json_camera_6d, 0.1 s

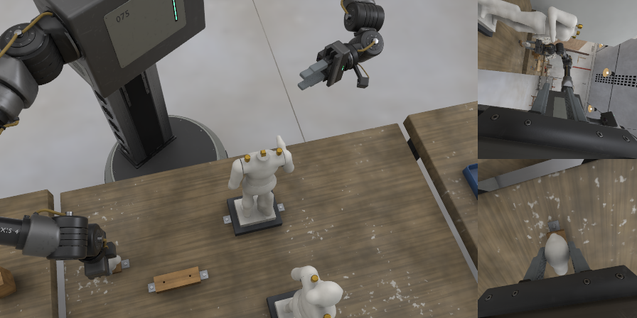R -349 274 1083, -2 46 89, -24 -86 45, 41. L 167 -201 1044, -83 49 -29, 0 -50 -86, 30. Base. Camera 1149, 2 -46 -89
{"right": {"position": [-0.349, 0.274, 1.083], "rotation": [-0.972, 0.200, -0.125, -0.235, -0.864, 0.446], "gripper": 0.041}, "left": {"position": [0.167, -0.201, 1.044], "rotation": [0.565, 0.713, -0.415, 0.003, -0.504, -0.863], "gripper": 0.030}, "base": [0.000, 0.000, 0.000]}

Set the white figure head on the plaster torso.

{"right": {"position": [-0.350, 0.272, 1.079], "rotation": [-0.972, 0.200, -0.124, -0.235, -0.864, 0.445], "gripper": 0.030}, "left": {"position": [0.167, -0.200, 1.044], "rotation": [0.564, 0.714, -0.415, 0.003, -0.504, -0.864], "gripper": 0.030}, "base": [0.000, 0.000, 0.000]}
